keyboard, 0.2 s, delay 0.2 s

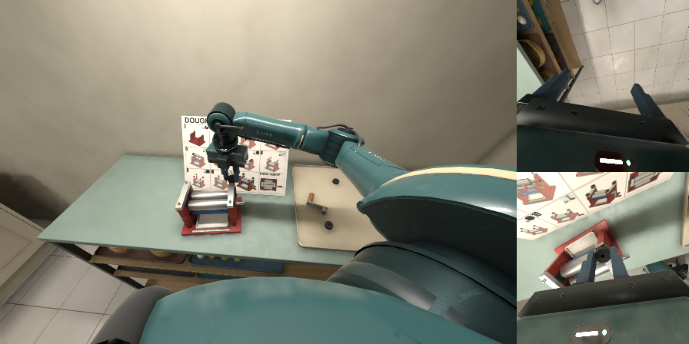R -89 403 403, 0 100 1, 97 0 -23, 26. L -486 308 -89, 0 100 0, -48 0 -88, 110. Base. Head -31 43. Camera 561, 0 69 73, 100 0 0

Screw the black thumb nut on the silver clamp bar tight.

R> k1 e23 x26
